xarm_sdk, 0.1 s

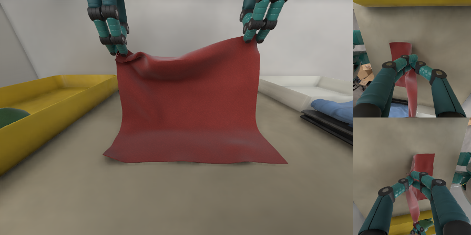R 462 -139 184, -14 0 -99, -99 0 14, 0, tips 0 -5 147, 12 5 148, -12 7 148. L 454 109 162, -14 0 -99, 99 0 -14, 0, tips 0 4 145, 12 4 145, -12 -6 148. Base. Head 0 29. Camera 187 0 157, 88 0 -48, 0 -100 0
right.set_servo_cartesian([461.6, -139.3, 183.5, 171.8, -0.3, -89.9])
right.set_gripper_position(0)
right.move_thumb(0.0, -5.4, 146.8)
right.move_index(11.5, 5.3, 147.7)
right.move_middle(-11.5, 6.7, 147.7)
left.set_servo_cartesian([453.6, 109.4, 162.2, -171.7, 0.2, 90.2])
left.set_gripper_position(0)
left.move_thumb(0.0, 3.9, 145.1)
left.move_index(11.5, 3.6, 144.9)
left.move_middle(-11.5, -5.8, 148.0)
base.move(0.0, 0.0, 0.0)
head.move(0.1, 28.6)

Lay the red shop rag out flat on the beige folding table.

right.set_servo_cartesian([483.9, -139.5, 162.5, 172.1, -0.2, -90.0])
right.move_thumb(0.0, 13.9, 136.5)
right.move_index(11.5, -9.3, 140.3)
right.move_middle(-11.5, -8.1, 140.9)
left.set_servo_cartesian([473.8, 108.6, 144.3, -172.0, 0.3, 90.1])
left.move_thumb(0.0, -17.4, 132.8)
left.move_index(11.5, 16.4, 137.3)
left.move_middle(-11.5, 14.8, 137.6)
head.move(0.1, 28.7)
